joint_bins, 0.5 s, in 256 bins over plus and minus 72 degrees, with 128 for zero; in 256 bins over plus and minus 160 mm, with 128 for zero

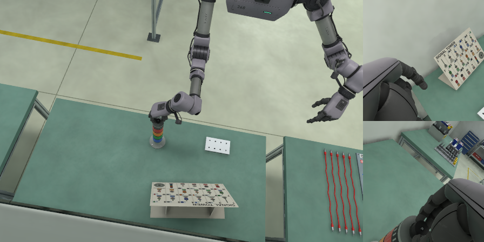R joints 24 -3 71 -40 -91 83, 544 -349 320, 0 0 -100, 11 -99 0, 16, tips 14 31 124, 22 63 126, 5 62 125, -11 40 59, -27 38 54. L joints 17 45 126 61 -91 24, 480 324 554, -8 -24 -97, -97 23 3, 48, tips 15 -3 124, 24 -90 126, 5 -43 74, -11 -40 66, -27 -38 59. Torso joints 720. Base. Camera 1040 -267 1452, -42 3 -91, -15 98 10

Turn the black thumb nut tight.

132 128 122 127 123 140 4 130 134 123 127 125 126 128 125 126 128 129 127 128 129 127 128 128 128 128 128 128 128 128 128 128 128 128 128 128 128 128 128 128 128 128 128 128 128 128 128 128
